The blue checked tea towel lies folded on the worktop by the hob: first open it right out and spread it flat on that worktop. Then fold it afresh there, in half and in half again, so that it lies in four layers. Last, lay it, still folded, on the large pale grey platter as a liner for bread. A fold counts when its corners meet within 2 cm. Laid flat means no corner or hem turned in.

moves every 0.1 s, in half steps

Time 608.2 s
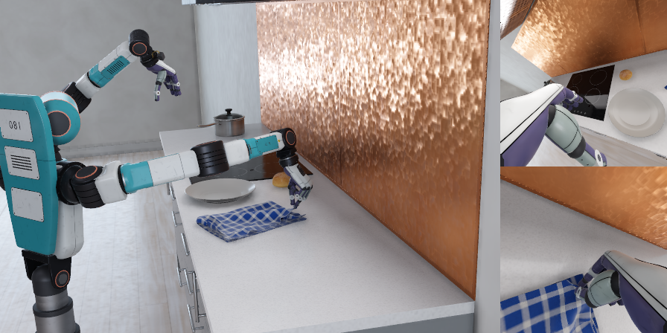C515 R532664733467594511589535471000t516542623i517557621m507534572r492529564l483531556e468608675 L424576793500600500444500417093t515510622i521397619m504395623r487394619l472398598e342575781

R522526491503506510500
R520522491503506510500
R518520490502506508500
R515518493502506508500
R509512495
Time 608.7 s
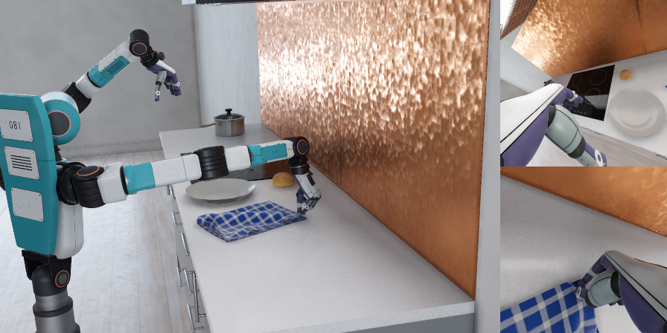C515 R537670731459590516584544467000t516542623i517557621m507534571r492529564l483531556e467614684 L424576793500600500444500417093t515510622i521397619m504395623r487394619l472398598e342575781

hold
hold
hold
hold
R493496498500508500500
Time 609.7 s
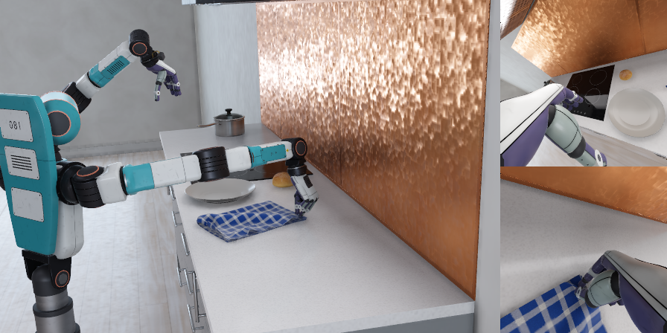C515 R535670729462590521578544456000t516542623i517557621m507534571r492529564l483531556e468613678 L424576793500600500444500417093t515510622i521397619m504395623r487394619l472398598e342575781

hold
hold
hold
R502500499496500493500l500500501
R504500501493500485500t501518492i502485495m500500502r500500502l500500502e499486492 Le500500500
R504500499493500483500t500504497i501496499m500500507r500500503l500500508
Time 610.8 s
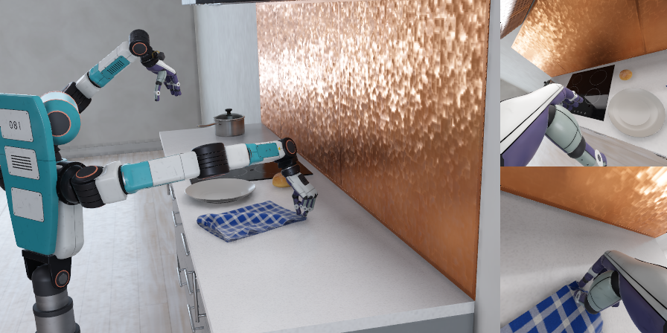C515 R537670729480597512585524452000t515537622i516558621m506536585r491530575l481532568e468609675 L424576793500600500444500417093t515510622i521397619m504395623r487394619l472398598e342575781

R503498497491500486500t500492500i499508501l501501502
R502496499491500486500t500490500i499510501r500501501e500504494
R501496497t500491500i499508501
Rt500494500
R500500500499500498500
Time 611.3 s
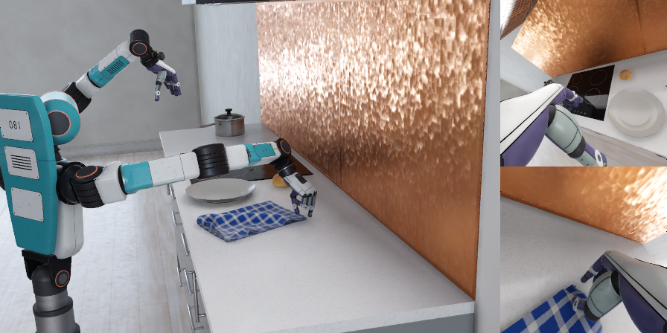C515 R538670728490599506587511451014t515525622i515571623m506536587r492532578l482532570e468609674 L424576793500600500444500417093t515510622i521397619m504395623r487394619l472398598e342574781

Ri500501500
R498498501500500500500
R500498500500500500500
R506502498495498491500
R510506497490494482500
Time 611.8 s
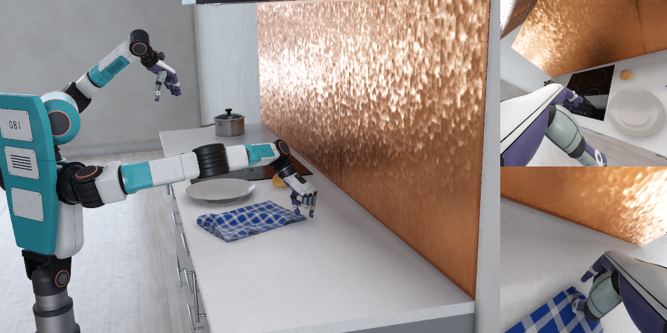C515 R539670728494600504587507451015t515523622i515571623m506536587r492532578l482532570e468610674 L424576793500600500444500417093t515510622i521397619m504395623r487394619l472398598e342575781

R514504498489490480500
R514502498492488482500
R513500496493490485500e503510489
R515498495495494491500e502514493
R513490496498496494500
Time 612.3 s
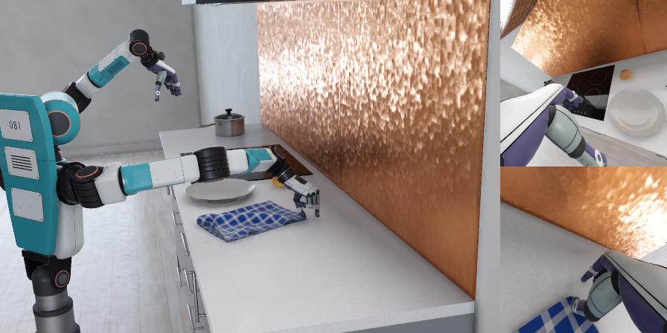C515 R544671726509600496591490460015t515523622i515571623m506536587r492532578l482532570e468611672 L424576793500600500444500417093t515510622i521397619m504395623r487394619l472398598e342575781

R510478497
R499466498500500500500t500497500i500503500
R485458501501500502500t500496500i500504500
R461464504501496504500
R441472506502494508500
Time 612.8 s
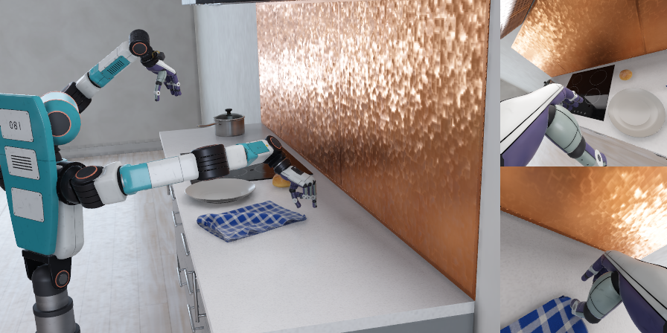C515 R539662727507600497592492462021t515520622i515575623m506536587r492532578l482532570e468609669 L424576793500600500444500417093t515510622i521397619m504395623r487394619l472398598e342575781

R430476506503494510500
R427476509503492510500e495484466
R427478509502492508500
R433480507502494508500
R457486503502496506500
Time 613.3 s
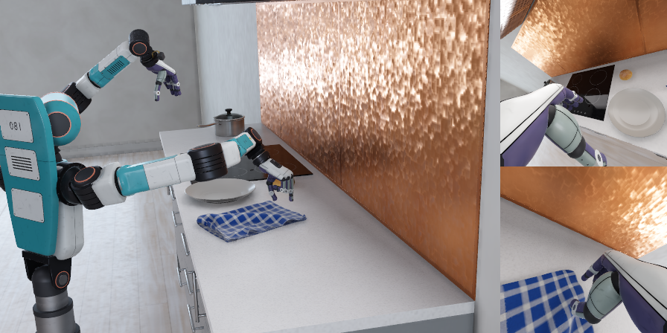C515 R522657729501600500594499467021t515520622i515575623m506536587r492532578l482532570e467606660 L424576793500600500444500417093t515510622i521397619m504395623r487394619l472398598e342575781

hold
hold
hold
hold
hold
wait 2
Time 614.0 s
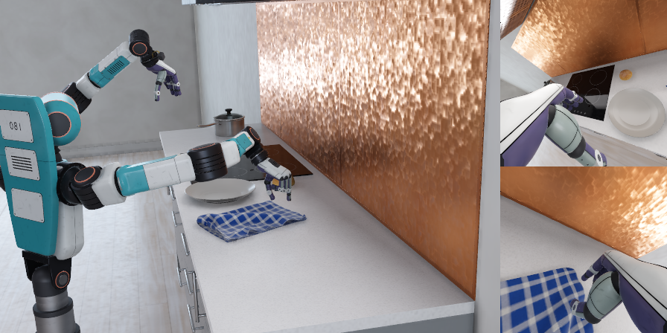C515 R520656729500600500595500468021t515520622i515575623m506536587r492532578l482532570e467606659 L424576793500600500444500417093t515510622i521397619m504395623r487394619l472398598e342575781

hold
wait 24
R469498474501496504500
R438496451502490508500
R428494439503488510500
R426492440503488510500
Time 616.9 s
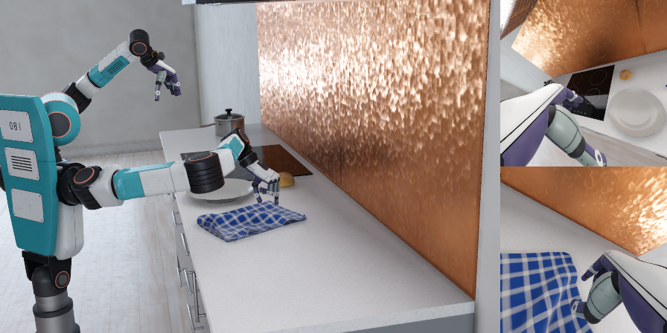C515 R507656719495600502597505475021t515520622i515575623m506536587r492532578l482532570e465610647 L424576793500600500444500417093t515510622i521397619m504395623r487394619l472398598e342575781

R426498442501488508500e480526425
R427502444501488508500
R427508444501488508500
R427516444501488508500
R426516446501488508500
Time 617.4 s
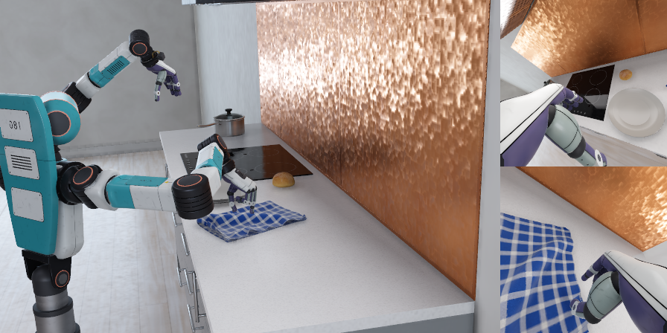C515 R489658706489599502598511485021t515520622i515575623m506536587r492532578l482532570e459620627 L424577793500600500444500417093t515510622i521397619m504395623r487394619l472398598e342575781

R431516449500490506500
R456510468499494504500
R486504488
hold
R500498500
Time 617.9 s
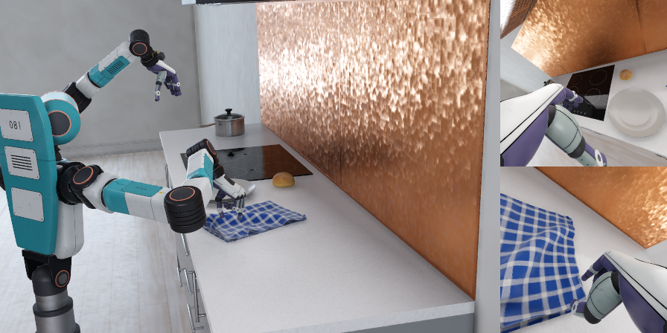C515 R479660699486599502598514490021t515520622i515575623m506536587r492532578l482532570e454626619 L424576793500600500444500417093t515510622i521397619m504395623r487394619l472398598e342575781

hold
hold
hold
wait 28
R500506494501486497500
R501514489501474496500
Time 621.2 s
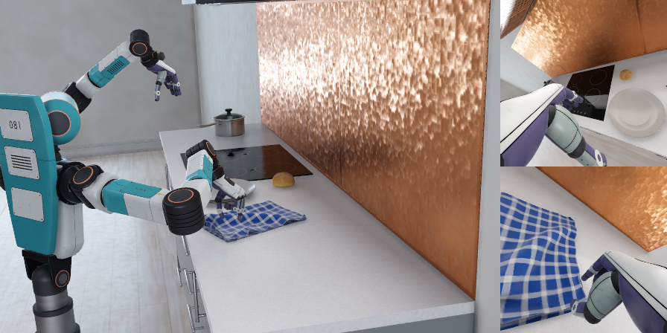C515 R479661698487599501599513497021t515520622i515575623m506536587r492532578l482532570e453627618 L424576793500600500444500417093t515510622i521397619m504395623r487394619l472398598e342575781

R500516487500470494500
R501514489500468494500e474534473
R501514491502468493500
R501516489502470493500
R500516487502470493500
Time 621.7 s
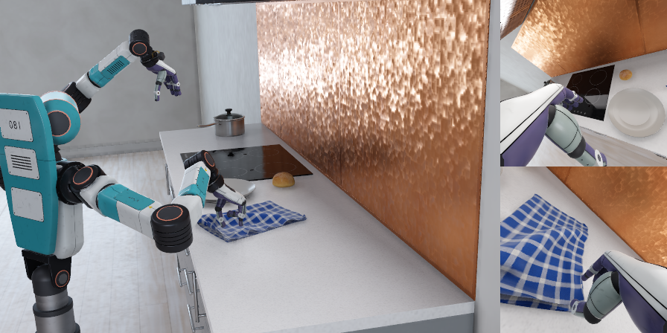C515 R480665695492600499597508523021t515520622i515575623m506536587r492532578l482532570e446635611 L424576793500600500444500417093t515510622i521397619m504395623r487394619l472398598e342574781

R501516489502472493500
R501518491501476496500
R502520493501482496500
R501522496
R497524499500498500500e492510496
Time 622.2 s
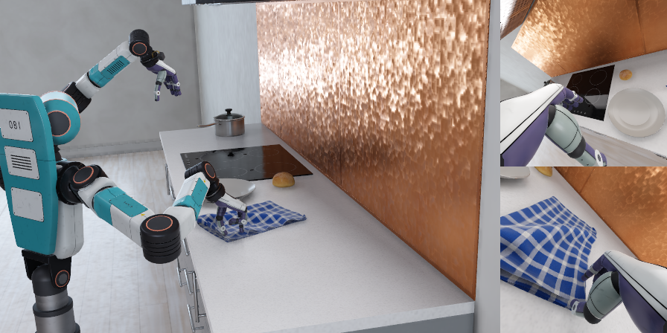C515 R481670693497600499591503541021t515520622i515575623m506536587r492532578l482532570e439640605 L424576793500600500444500417093t515510622i521397619m504395623r487394619l472398598e342575781

R498516501
Rt500503500i500498500
hold
R497498499i500496500
R495498497i500493500
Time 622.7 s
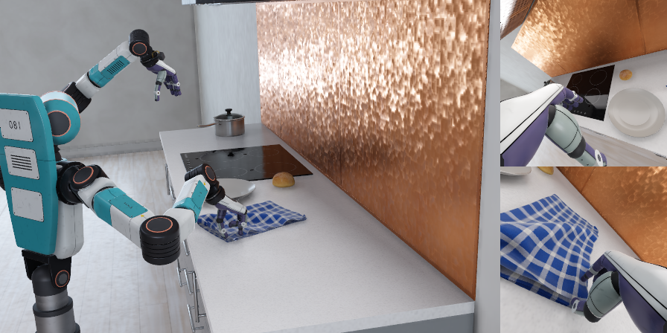C515 R480673693497600498591503541017t515522622i515572623m506536587r492532578l482532570e439641605 L424576793500600500444500417093t515510622i521397619m504395623r487394619l472398598e342575781

R492498496t501505499i501489499m500499498r500499499l501500499
Rt501512497i502484497m500498496r500499496l501499497
R495500497t502520495i503479495m500498496l502499496
R492500496t502519494i503481494m500498496r500499496l502499496
Rt499493503i499506502m500502503r500501503l500501503
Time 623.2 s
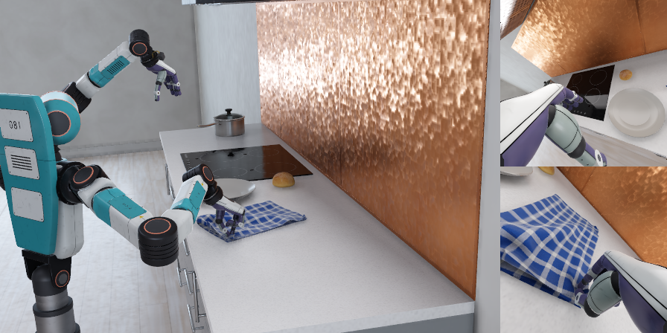C515 R479672693497600498591503541000t516537619i517552620m506534582r492530574l483531566e438641604 L424576793500600500444500417093t515510622i521397619m504395623r487394619l472398598e342575781

R497498497t499495503i500499500m500502504
R497500499t500503500i502490497m500501501r499500500l500501502
Rt502516494i504480492m500498496r500499496l501499496
Rt502521492i504480490l502499496
R500498500i504481490m500498496r500499496l502499496
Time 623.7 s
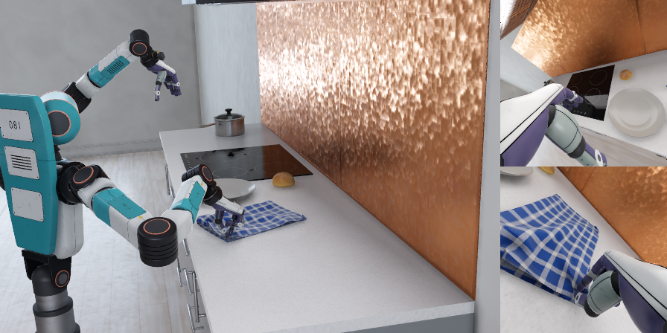C515 R478672692497600498591503541000t515535621i518549619m506534582r492530574l483531565e438642604 L424576793500600500444500417093t515510622i521397619m504395623r487394619l472398598e342575781

Rt502520493m501499496r500499496l501500496
Rm501499496r500499496l501499496
Rt502520492m500499496r500499496l501499496
Rm500499496r500499496l501500497
Rm500499496r500499496
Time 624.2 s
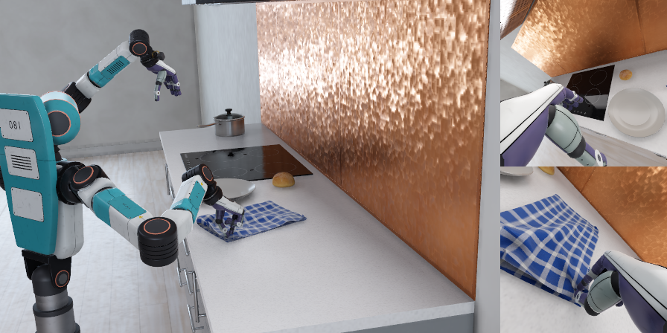C515 R478672693497600498591503541000t515536621i518549619m507532576r492529569l484530559e438642604 L424576793500600500444500417093t515510622i521397619m504395623r487394619l472398598e342575781

Rm500499496r500499496l500501498
Rt503525488i505474485m500500497r500500496
R497498497t504528486i506472483m500500497
Rr500500497
R495498497t504528486i506471483m500501498r500500497
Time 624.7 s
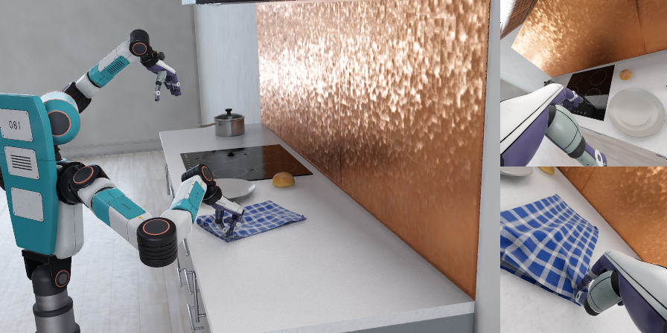C515 R478672692497600498591503541000t515537621i518549619m507532571r492528565l483531557e437642604 L424576793500600500444500417093t515510622i521397619m504395623r487394619l472398598e342575781

R495498497t504527487i506473484m500501500r500500498
R493498498497500505500t502519493i503484493m500501505r500500503l500501504
R493498498497500509500t501509499i500499500m500501511r499502509l500499508
R493498498495500510500t500500501i498510503m500502510r499501508l499501509
R493496498495500510500t501504500i499507502m499503509l499500505
